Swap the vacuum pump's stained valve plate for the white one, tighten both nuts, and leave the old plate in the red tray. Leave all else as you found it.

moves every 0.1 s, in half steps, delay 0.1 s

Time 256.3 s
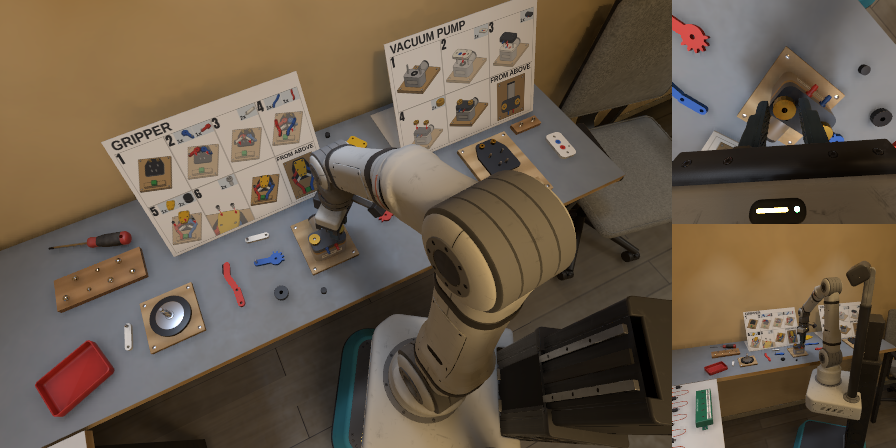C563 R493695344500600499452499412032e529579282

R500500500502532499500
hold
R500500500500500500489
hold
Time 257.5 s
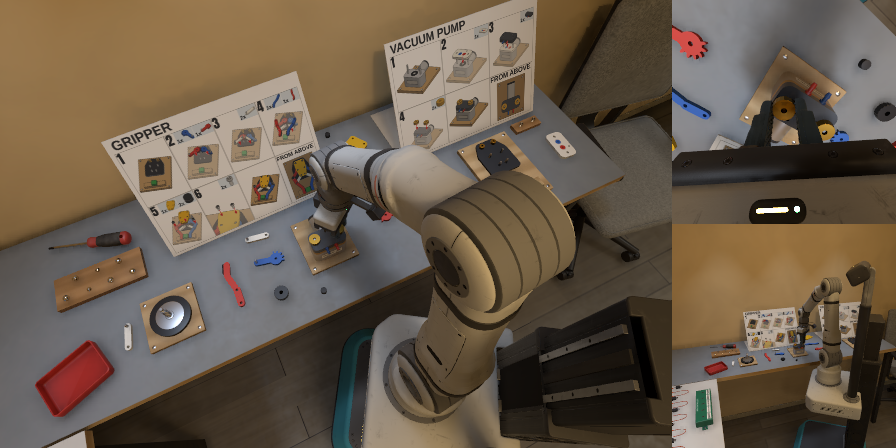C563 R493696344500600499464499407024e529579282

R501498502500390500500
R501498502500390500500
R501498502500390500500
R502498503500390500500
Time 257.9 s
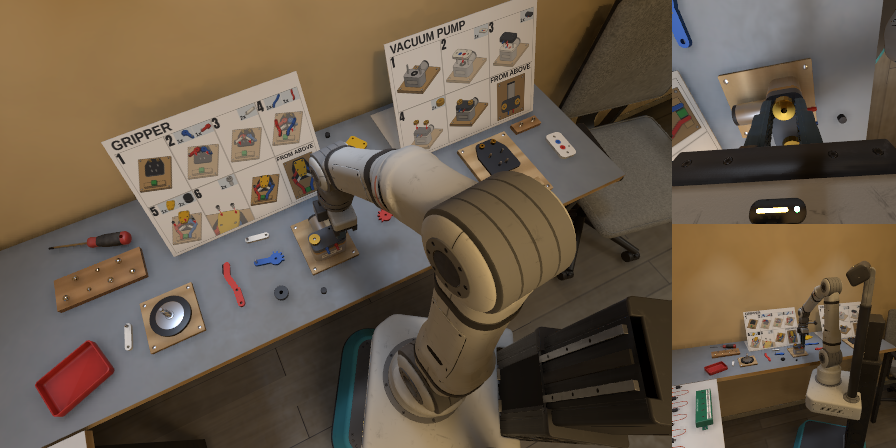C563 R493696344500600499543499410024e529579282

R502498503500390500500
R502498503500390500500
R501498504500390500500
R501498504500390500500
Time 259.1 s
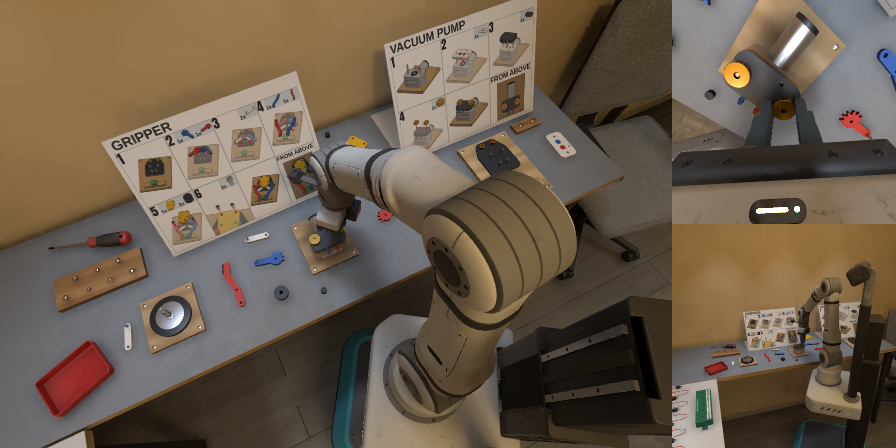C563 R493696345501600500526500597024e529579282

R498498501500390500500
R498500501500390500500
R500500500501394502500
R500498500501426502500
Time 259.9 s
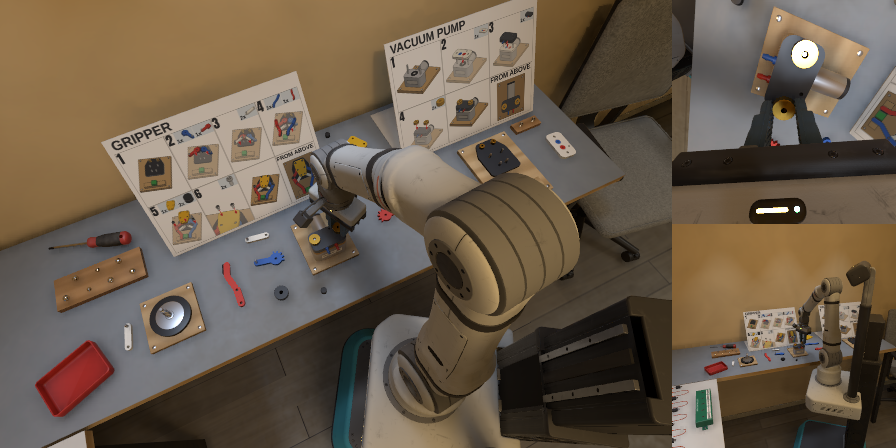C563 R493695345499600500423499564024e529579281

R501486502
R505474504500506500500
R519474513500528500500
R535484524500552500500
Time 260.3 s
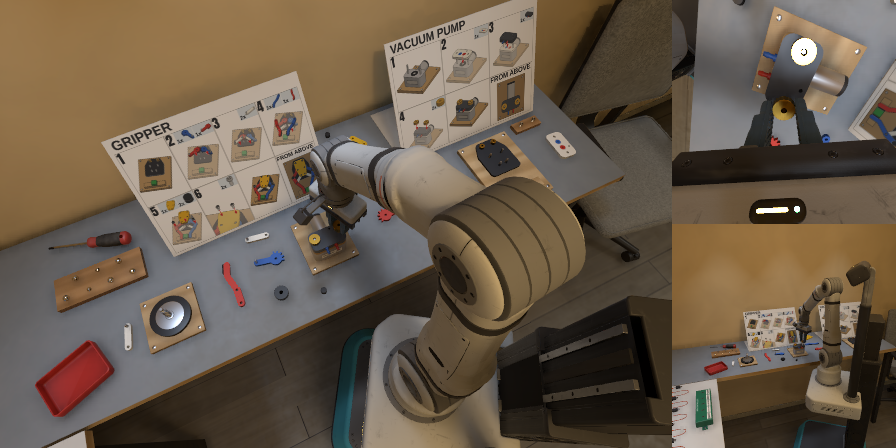C563 R493692345499600500424499565024e530578279

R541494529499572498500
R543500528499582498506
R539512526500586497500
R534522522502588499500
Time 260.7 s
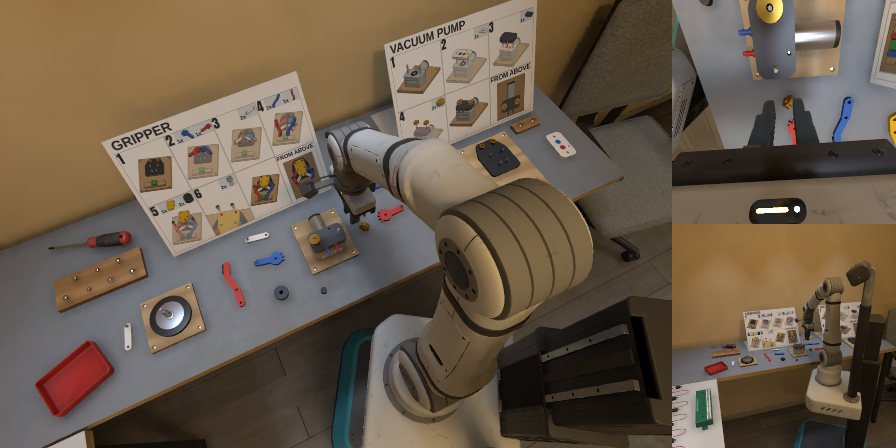C563 R501690351499600500463500593019e531579280

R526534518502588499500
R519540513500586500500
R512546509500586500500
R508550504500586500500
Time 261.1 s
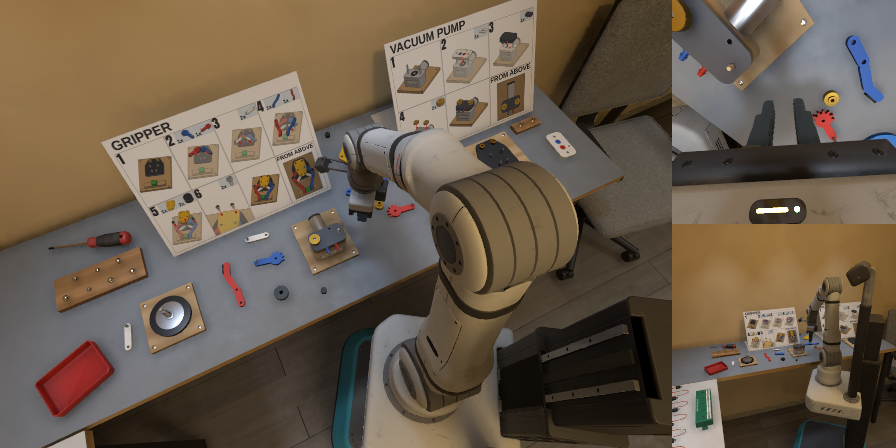C563 R507697355500600500527500596021e530579286

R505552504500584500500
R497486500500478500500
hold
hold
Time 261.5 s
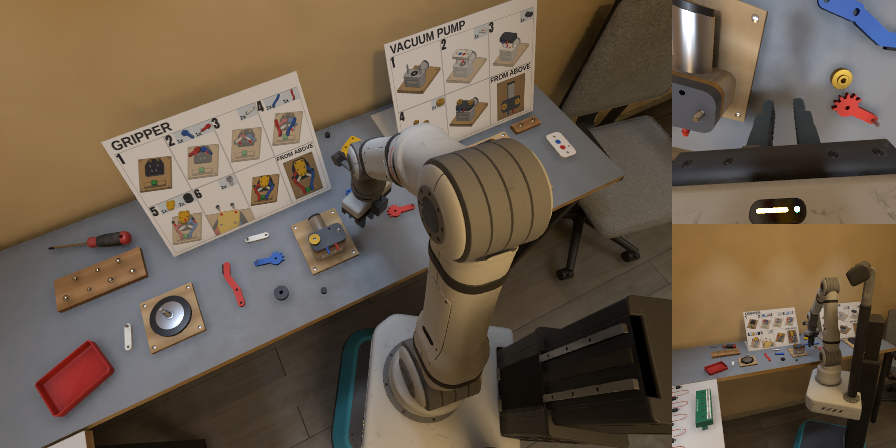C563 R508703356500600500558500582021e529580291

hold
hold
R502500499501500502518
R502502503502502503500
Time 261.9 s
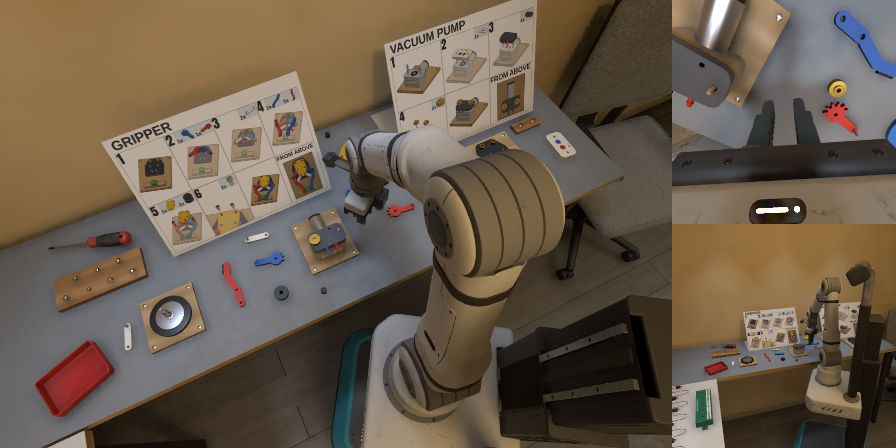C563 R508700355500600500547500588021e530580289

R505506511507504512500
R510508520512506523500
R513512525517508530500
R513512528520510530500
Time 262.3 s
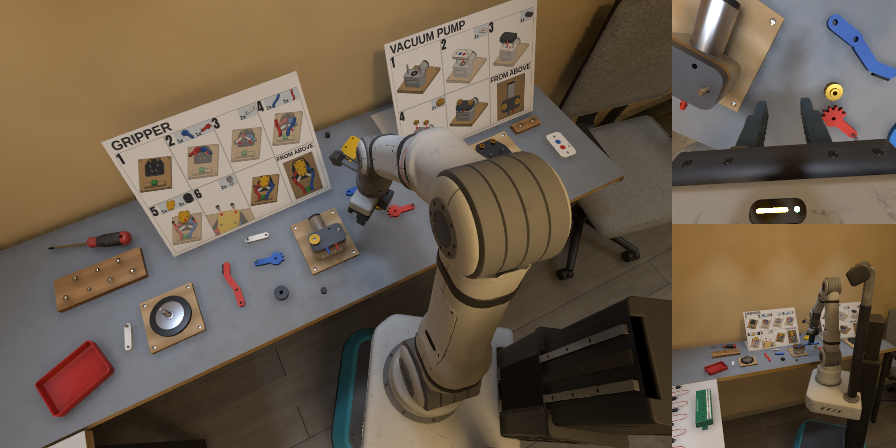C563 R509702357491599505550500587039e531580289

R515512527520510530500
R516512525519510529500
R515512524519508526500
R511510522517508523500
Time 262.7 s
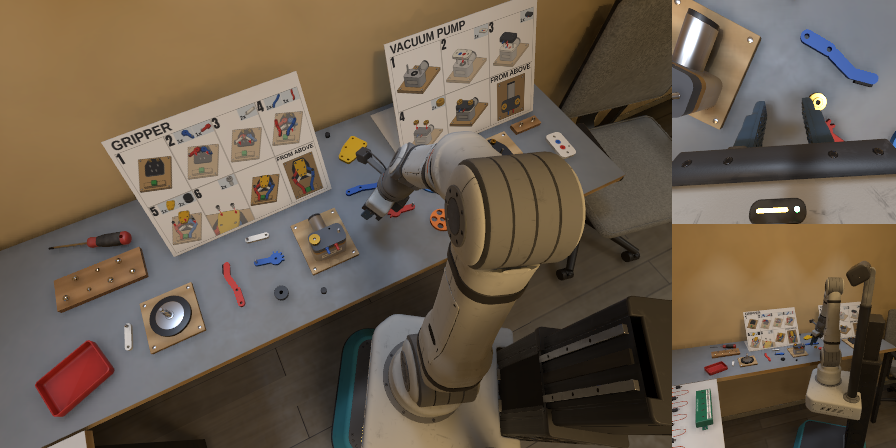C563 R512704363470593520556501583039e534580290

R511510522518508521500
R513510521518506521500
R513510521518506521500
R511508522518506521500
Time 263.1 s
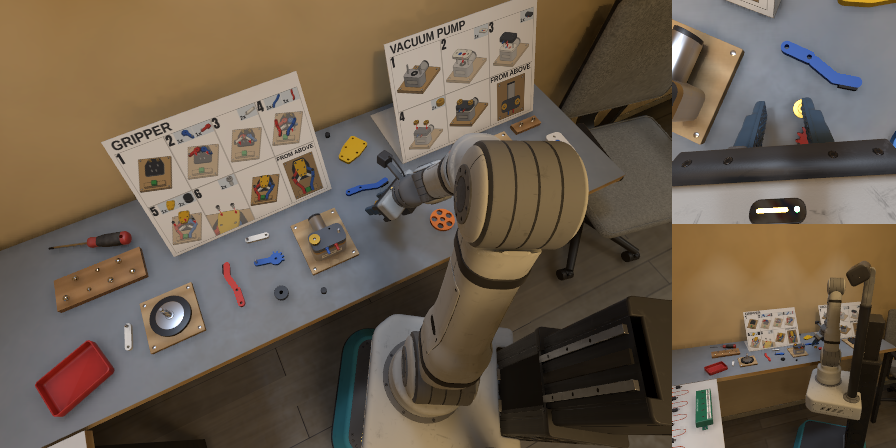C563 R515707368457584533560500580039e537581295

R510506520517506520500
R509506516515506517500
R505504511510504510500
hold
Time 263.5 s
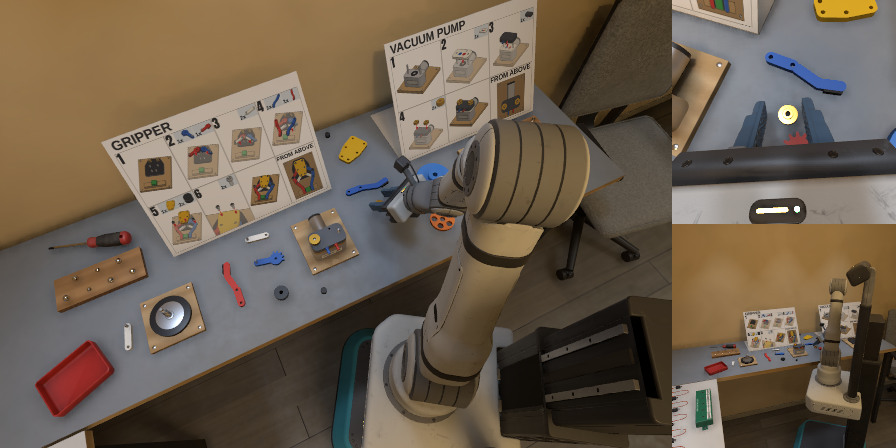C563 R517708372447572544564500577039e541584303

R500500500
hold
hold
hold
R500506500
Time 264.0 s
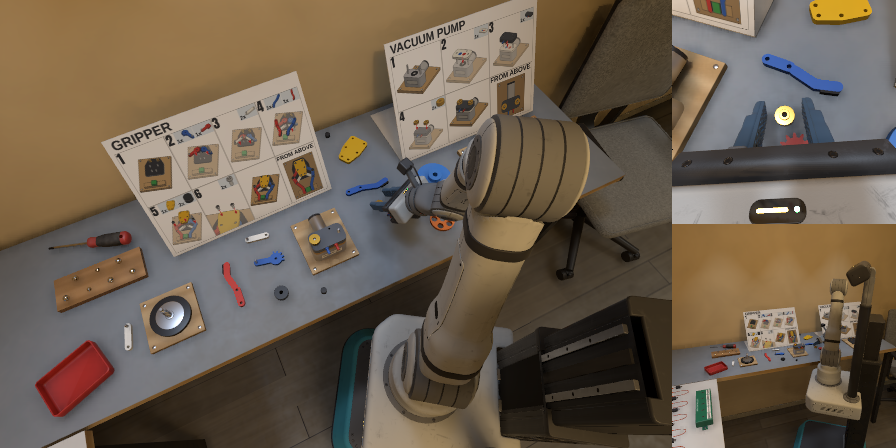C563 R517709372446571546564499577039e542584304

R500514500
R498520501
R498520501
R500516500
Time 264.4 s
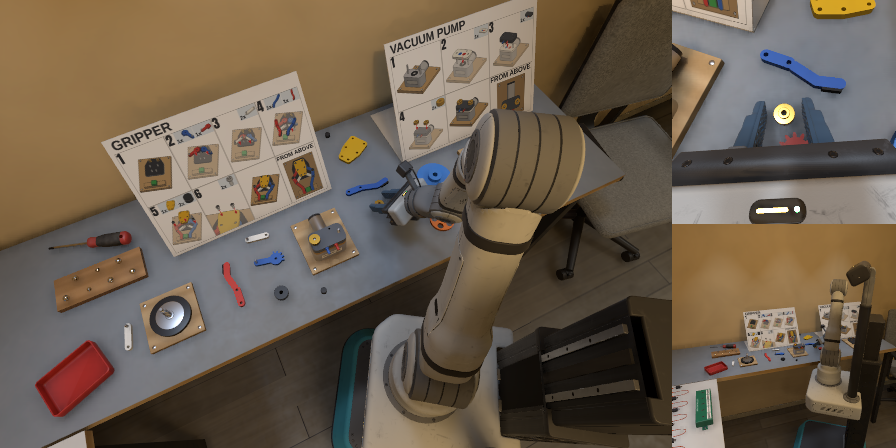C563 R517712372446571546564499577039e542585307

R500510500
hold
hold
R500500500500500500479
hold
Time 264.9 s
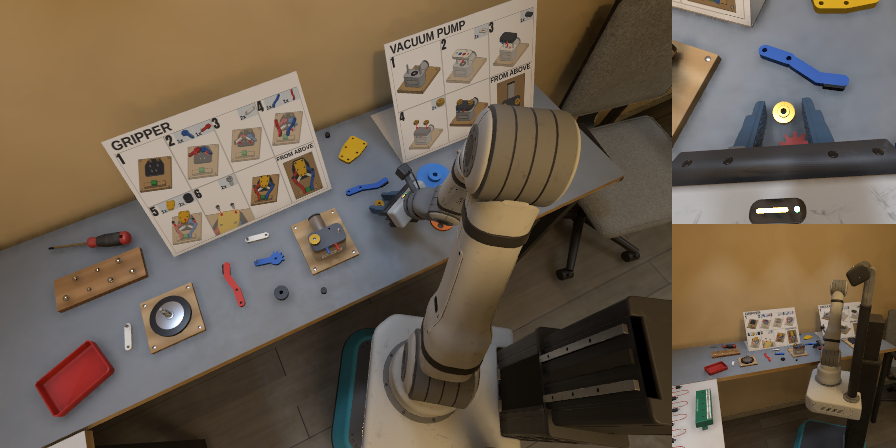C563 R517714372446571546564499577039e543586310

hold
hold
hold
hold
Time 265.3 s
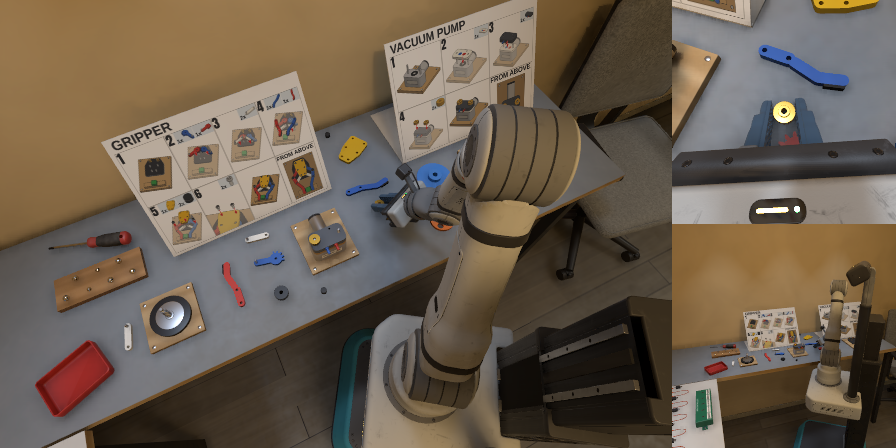C563 R517714372446571546564499577024e543586310

hold
R499492498500500500490
R499486498
R500484500
R500488500
R500492500
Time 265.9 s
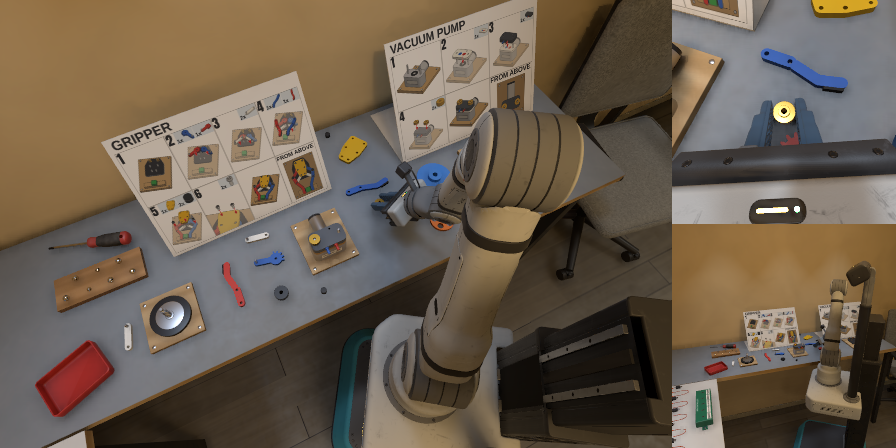C563 R517711372446571546564499577023e542585307

hold
hold
hold
R501496502499502498500
R501494502494502495500
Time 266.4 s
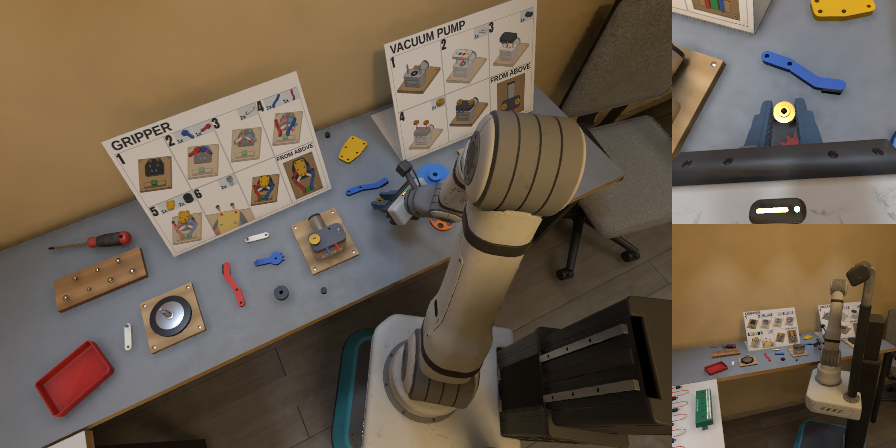C563 R517710372446571546564499577023e542585306

R501494502489502488500
R504494505484502482500
R504494505483502480500
R504496505484502482500
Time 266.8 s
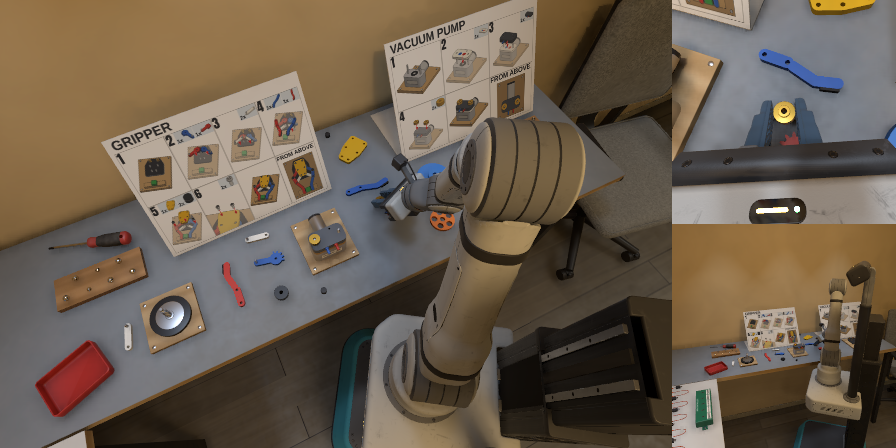C563 R518709373453578541565500576023e540583302

R505498504484502482500
R505496506484504482500
R504496505485504483500
R504498505484502485500
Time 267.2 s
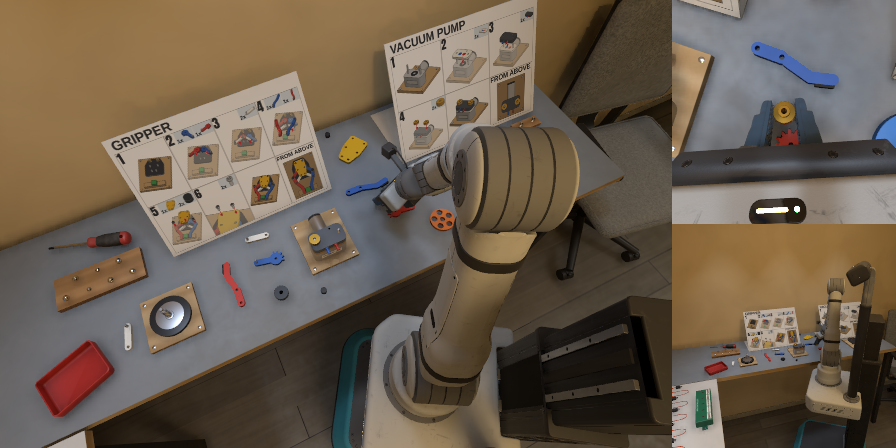C563 R518709374465588532567500574023e537582299

R504500505483502483500
R505500504480504480500
R505500504478504477500
R506500505477504475500
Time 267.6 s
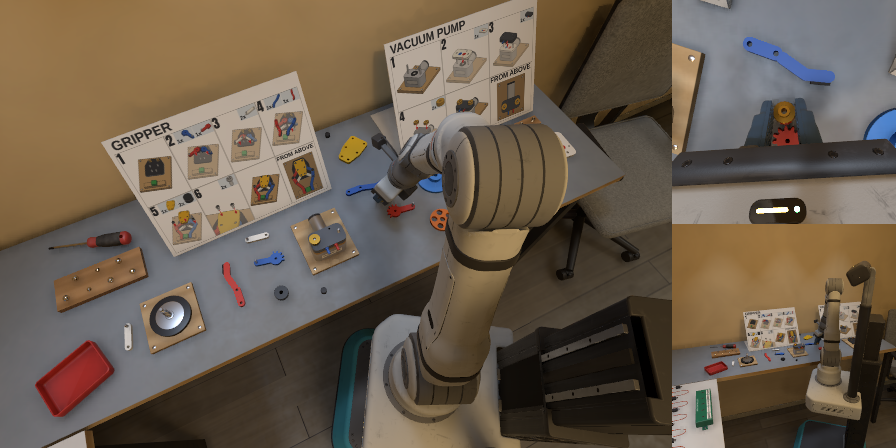C563 R519708375477595521568500573023e535583301

R508502507475504473500
R506502505474504475500
R506502505474504475500
R508502507474504475500
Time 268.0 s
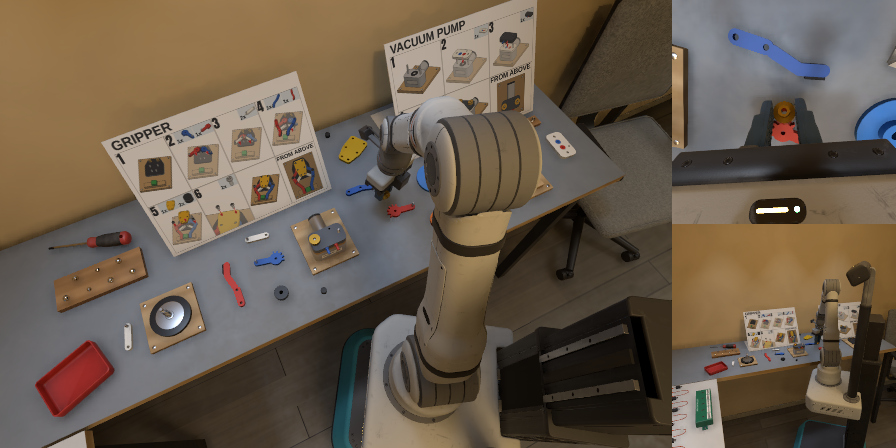C563 R520709376496600504570500571023e531585307

R509502506474504475500
R509502506474504475500
R506504505474504475500
R506506505474504475500
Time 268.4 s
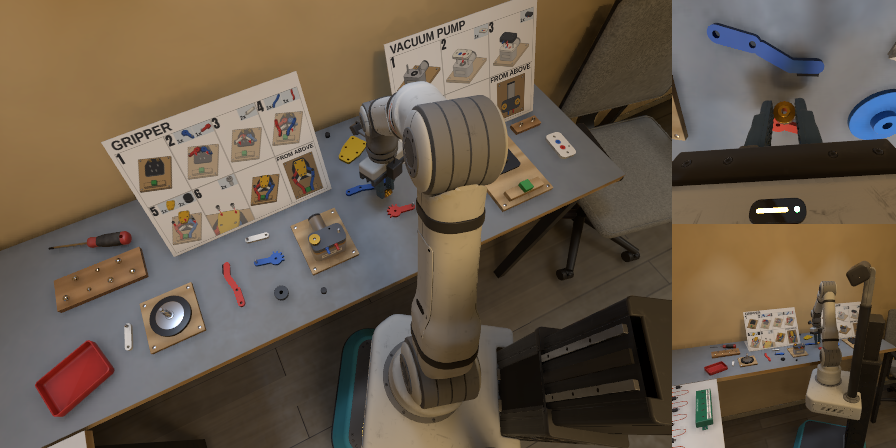C563 R522709377514598485572500569023e527590317

R506506505474504475500
R508504504472504476500
R508506504472504476500
R506506505472504476500
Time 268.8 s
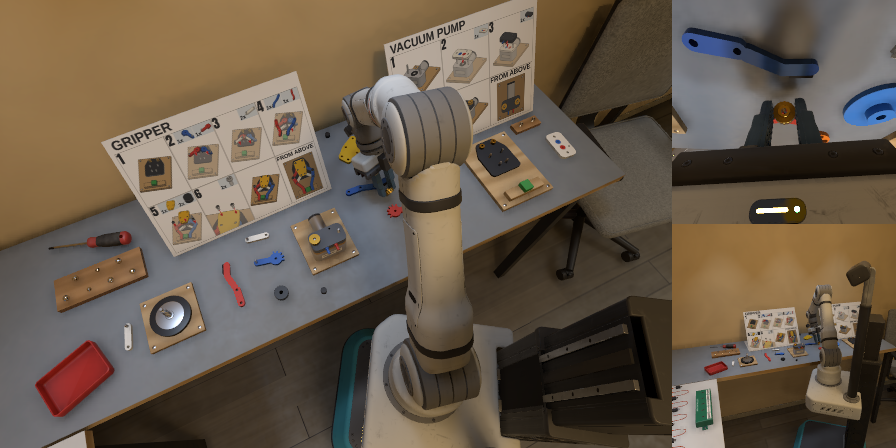C563 R524710378531588465574500567023e522599329

R505508504473504477500
R508510504476504481500
R505510504483502487500
R501508502492500493500
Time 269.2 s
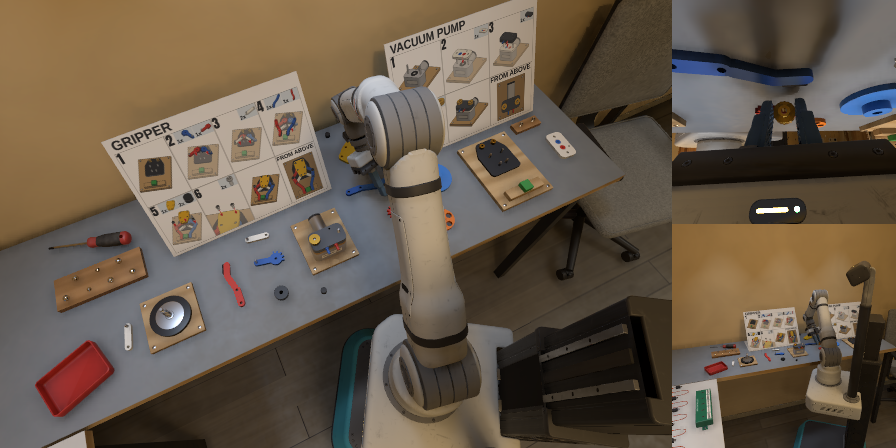C563 R525712379543574448576500565023e518609340

R502504499
R502504499
R500506500
hold
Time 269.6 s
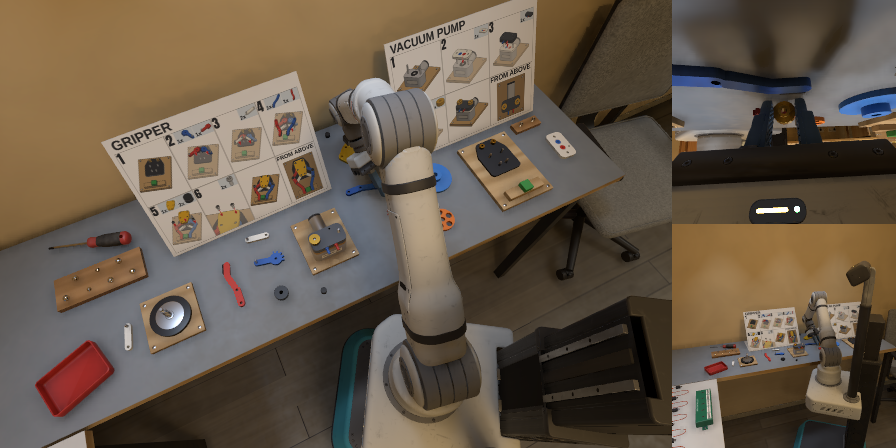C563 R526713380546571446576500565023e517612342

hold
hold
R500500500
R500502500500500500515
hold
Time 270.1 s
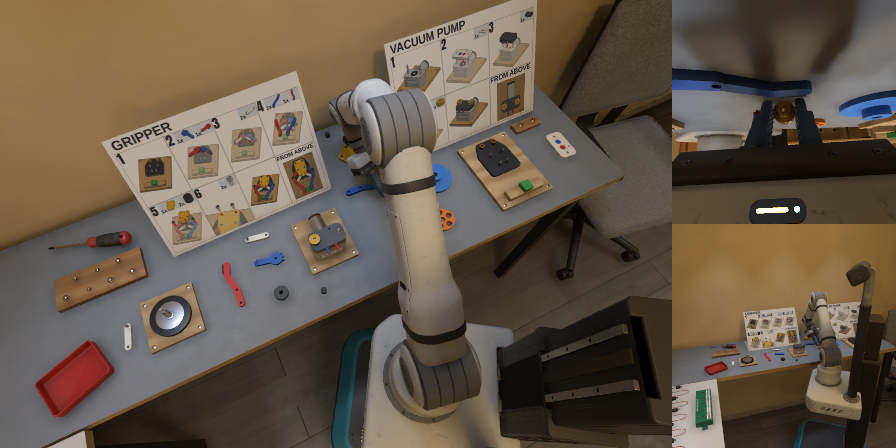C563 R525714380546571446576500565023e517612343

hold
hold
hold
hold
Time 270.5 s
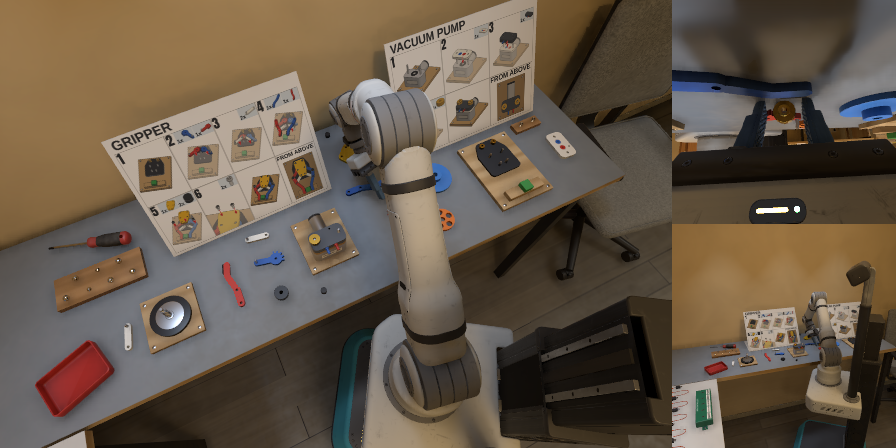C563 R525714380546571446576500565038e517612343

hold
R500498500
R500496500501500502500
R500492500509500508500
R500490500519500516500
R502490499525500521500
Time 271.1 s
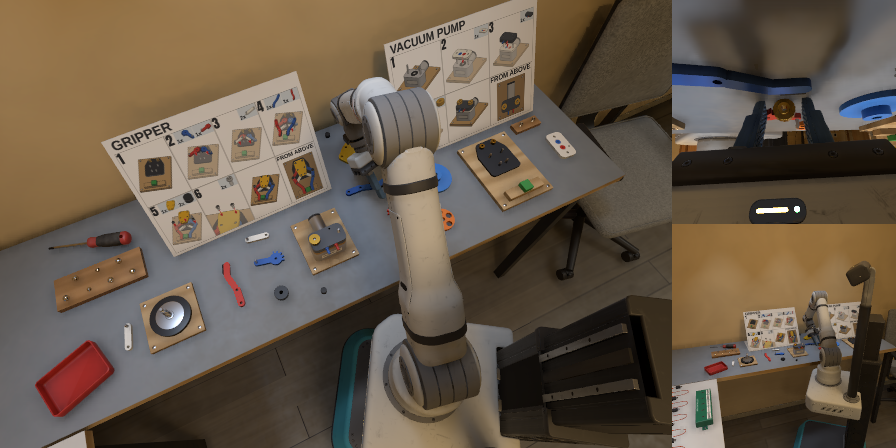C563 R525713380543575449576500565038e517610341

R502492499529500523500
R500494500529500523500
R499494498528500524500
R500494500528500524500
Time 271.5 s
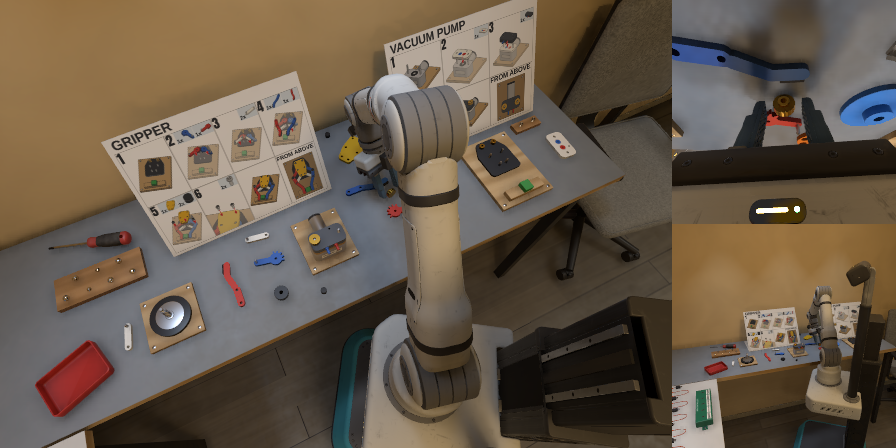C563 R525712380529590466576500565038e523600331

R500496500528500524500
R500496500528502521500
R502498499528502521500
R500498497528500524500
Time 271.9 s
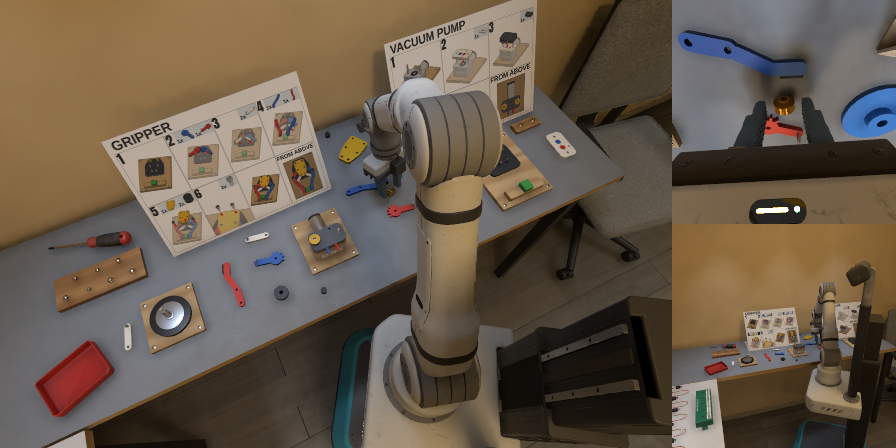C563 R525711380513598486577499564038e528592320

R500498497528498524500
R500498500528500524500
R500500500528500524500
R500500500529500523500
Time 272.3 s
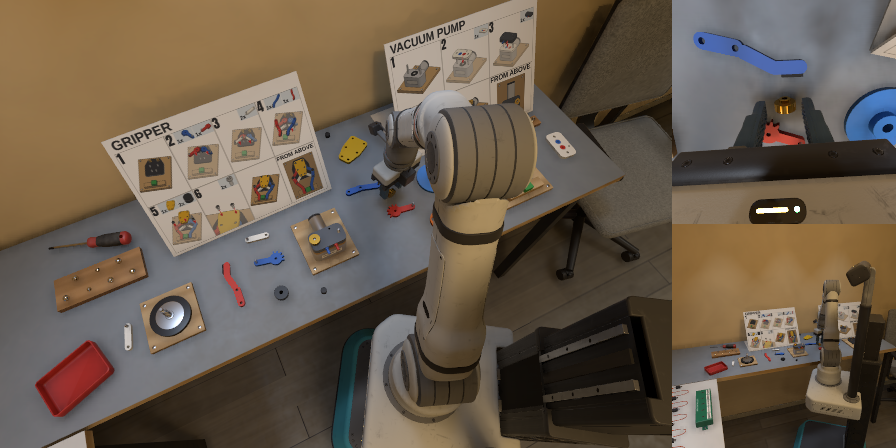C563 R526711379494600506577500564038e533587311

R500500500528500521500
R502500499525500521500
R502502499521500519500
R502502499519500516500
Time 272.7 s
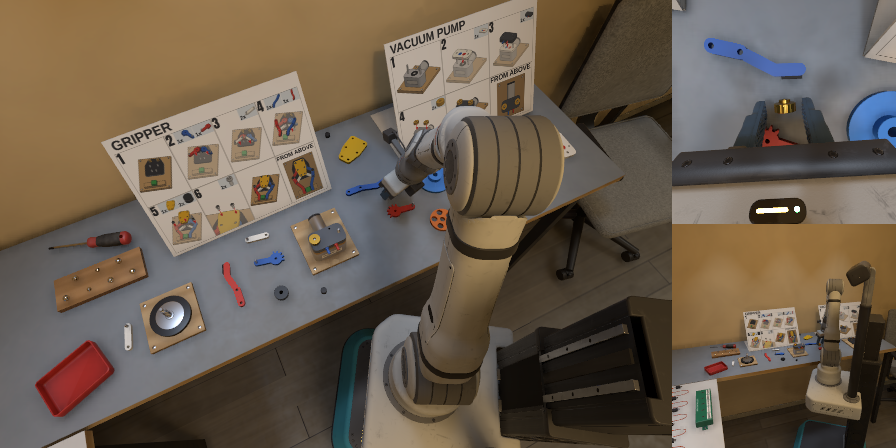C563 R526711379479594525577500564038e536584305

R500502500518500514500
R500500500518500514500
R500500500517500513500
R500502500515500514500
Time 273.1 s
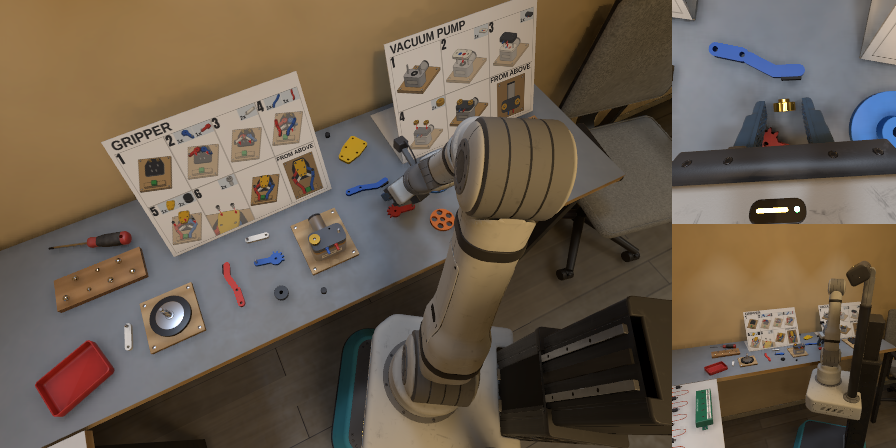C563 R526711379469588537577500564038e539584304

R500504500515500514500
R500504500518500514500
R498504501518500514500
R498504501518500514500
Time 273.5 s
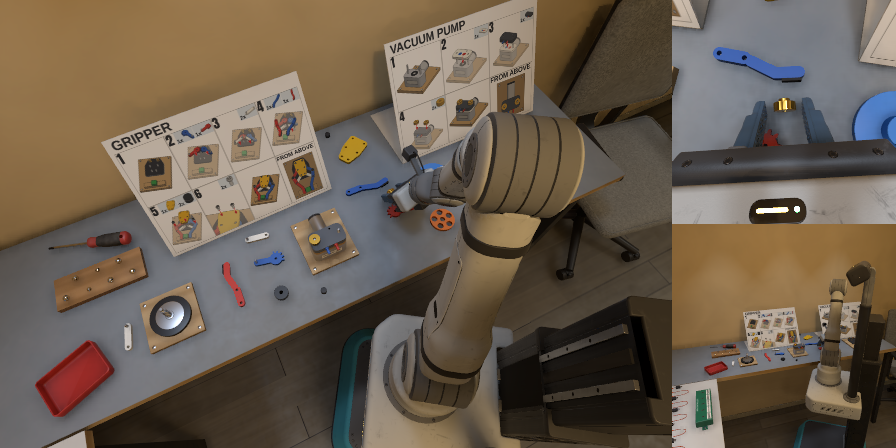C563 R526712379461579547577500564038e541585305

R501504502515500511500
R503504500510500507500
R500504500505500504500
hold
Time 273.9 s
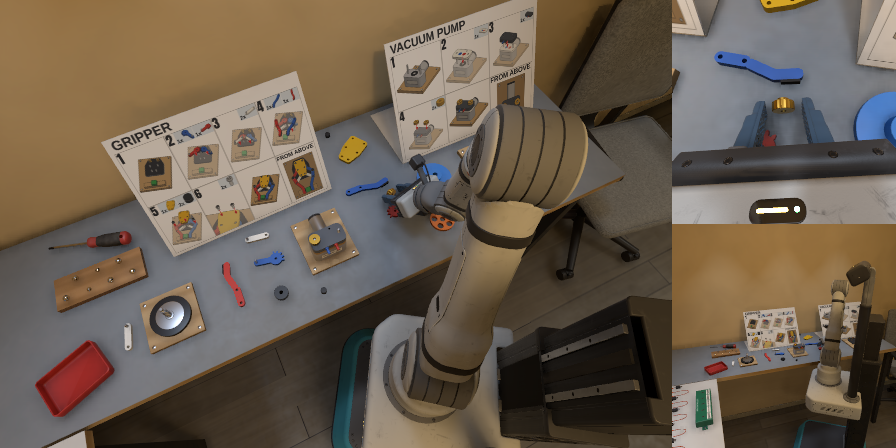C563 R526713379455571554577500564038e544586309

hold
R500500500
hold
R500500500500500500479
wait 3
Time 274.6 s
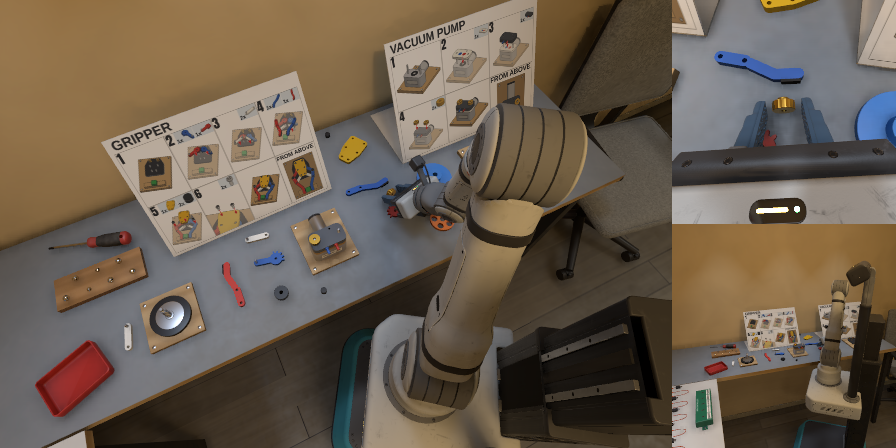C563 R526713379455571554577500564033e544587310

hold
hold
R500498500
R500490500
R500484500500500500490
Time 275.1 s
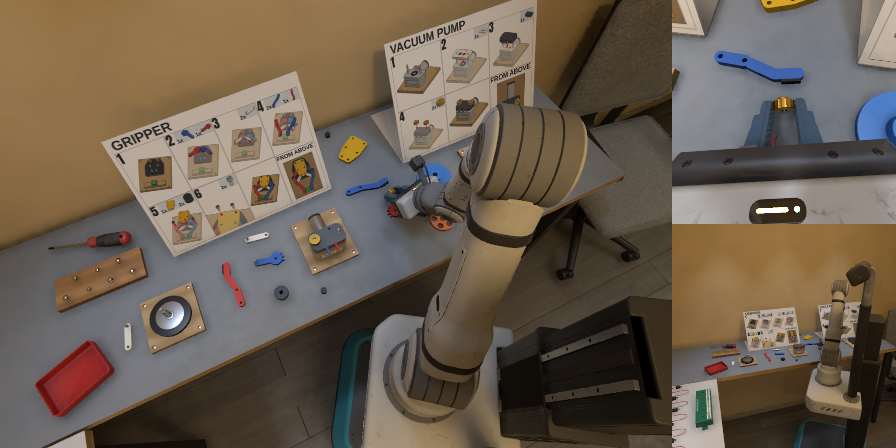C563 R526713379455571554577500564024e544587310

R500486500
hold
hold
hold
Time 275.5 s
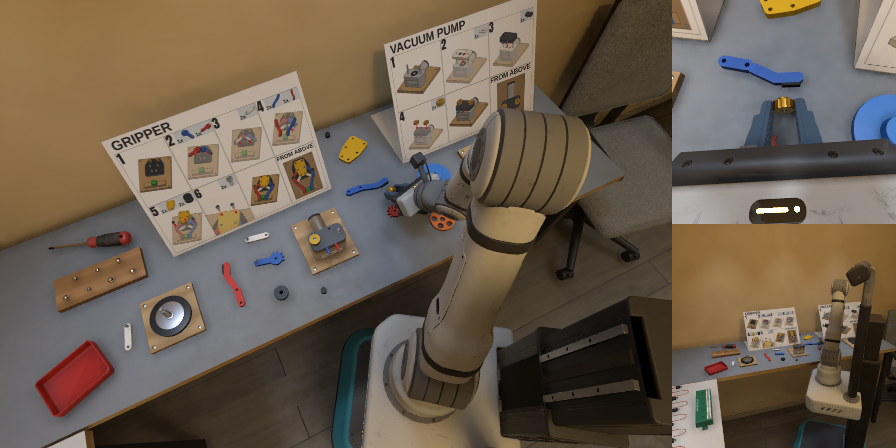C563 R526711379455571554577500564023e544585307

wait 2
R500498500499500498500
R500496500495500496500
R499496498488500491500
R499496498482498486500
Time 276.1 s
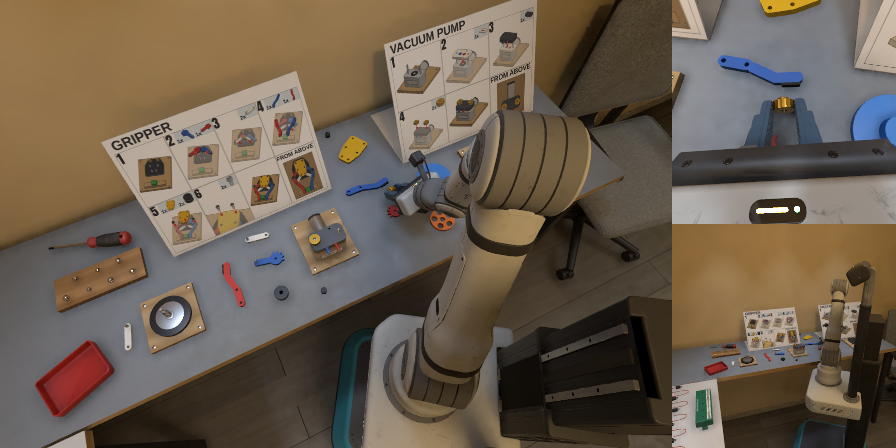C563 R526711379457573552577500564023e543585306

R500496500481498484500
R501496502481500484500
R501496502482502486500
R500498500483500487500
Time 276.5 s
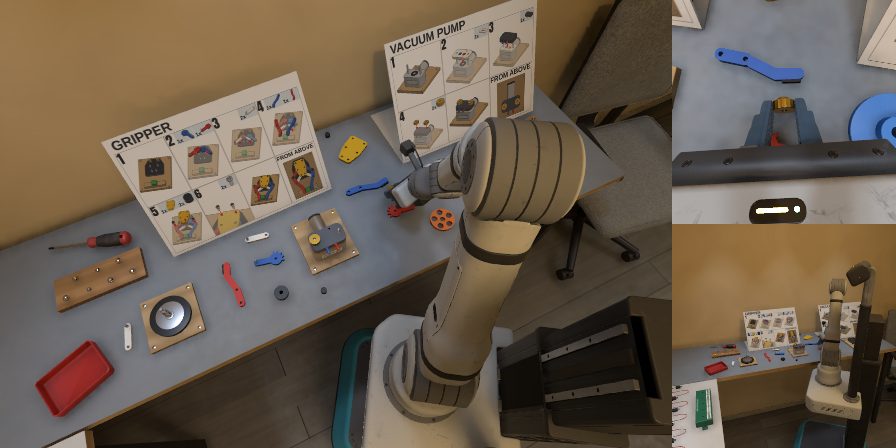C563 R526710379465584541577500564023e540584303

R500500500483500487500
R500498500482500486500
R499498498481500484500
R499500498480500483500
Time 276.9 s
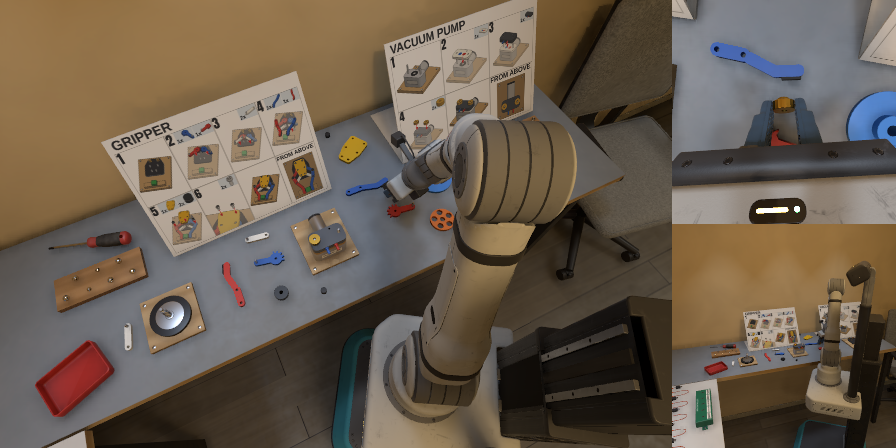C563 R526709379474592530576500564023e538583302

R500502500476500481500
R502500499475500479500
R503500498472500476500
R503502498472500476500
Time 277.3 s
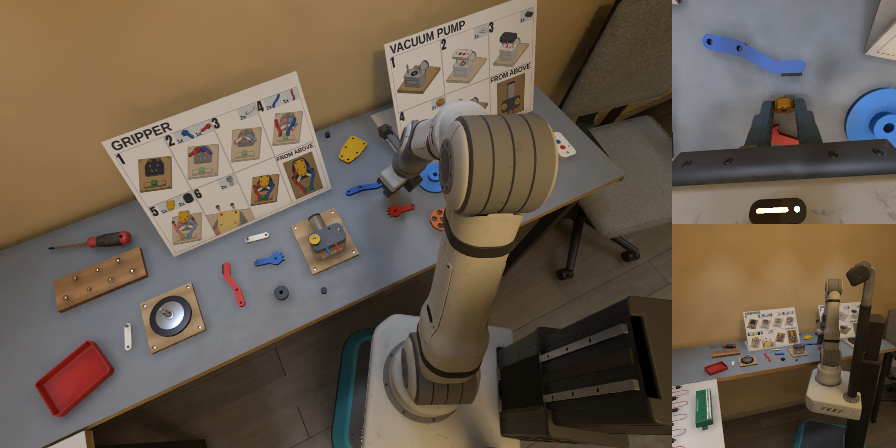C563 R526710379488598514576500565023e535584305

R503502500472500476500
R500502500471500477500
R500500500471500477500
R500502500472500476500
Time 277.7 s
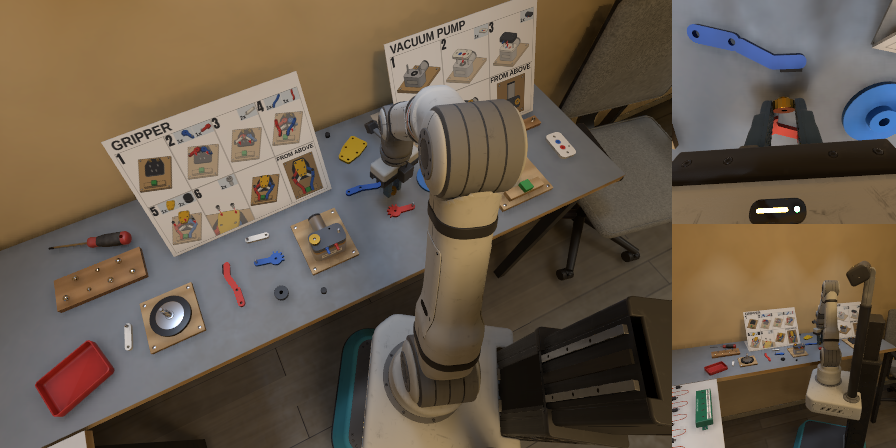C563 R526710379506600492576500565023e531588313

R502502499472500476500
R500502500471500474500
R500502500471500477500
R500504500471500477500
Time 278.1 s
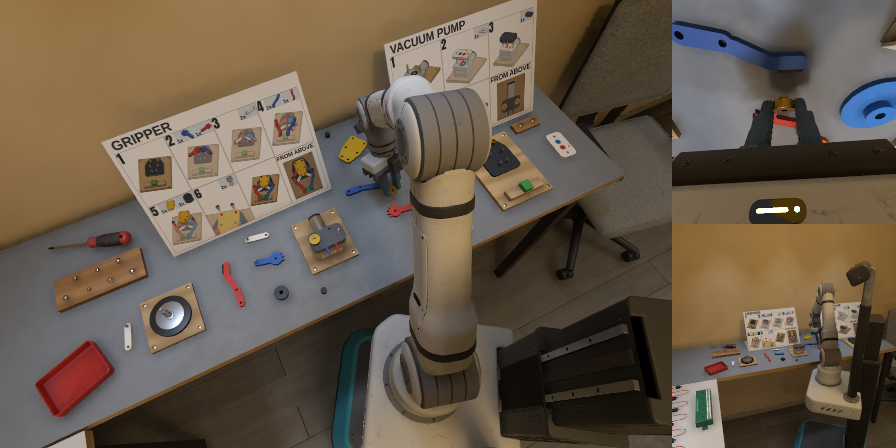C563 R526710379524593472576500565023e526594324

R502504499472500476500
R499506498472500476500
R499506498473500477500
R500508500475500479500
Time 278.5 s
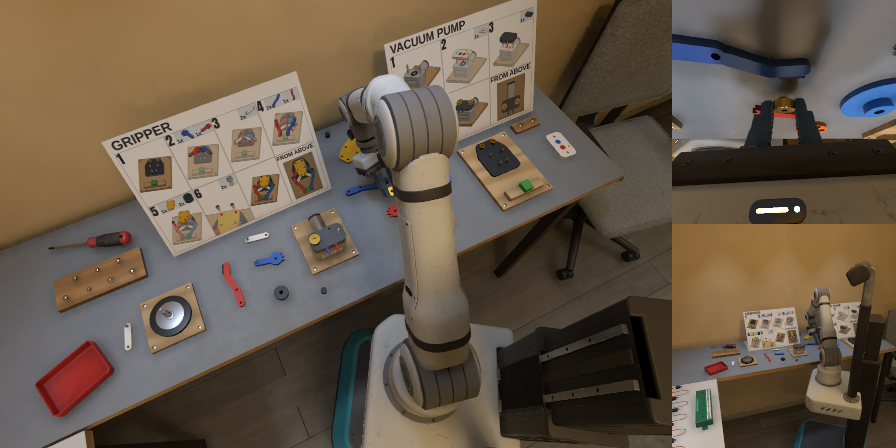C563 R526711378539580454576500565023e521603335

R498506501482500486500
R500506500491500494500
R502506499
R502506499
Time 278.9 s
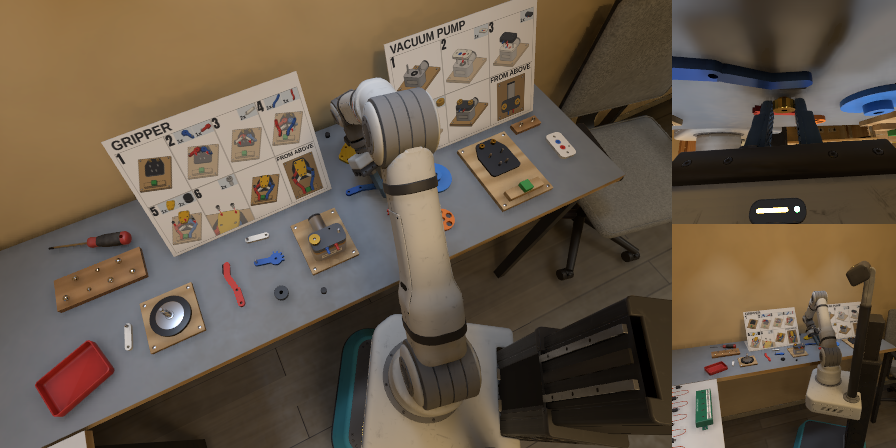C563 R526713378546571446576500565023e517611341

R500506500
hold
R500502500
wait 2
R500500500
